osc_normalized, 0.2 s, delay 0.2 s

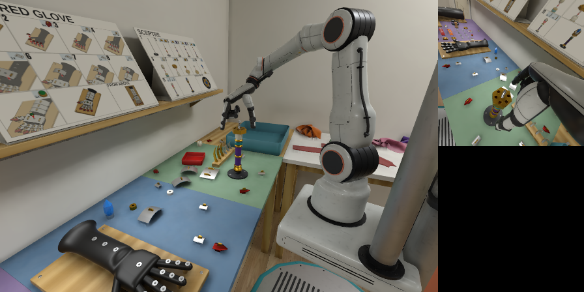R 505 -106 1020, -19 20 -96, 71 70 0, 82, tips 21 -4 177, 21 136 179, 9 62 106, -14 57 94, -31 56 84. Base. Camera 39 668 1281, 55 -75 -37, -81 -59 0

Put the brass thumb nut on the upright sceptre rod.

[0.152, 0.193, 0.041, -0.036, -0.003, -0.191, 0.16, 0.000, 0.055, 0.002, 0.000, -0.055, 0.000, 0.000, 0.000, 0.000, 0.000, 0.000, 0.000, 0.000, 0.000, 0.000, 0.000, 0.000, 0.000]
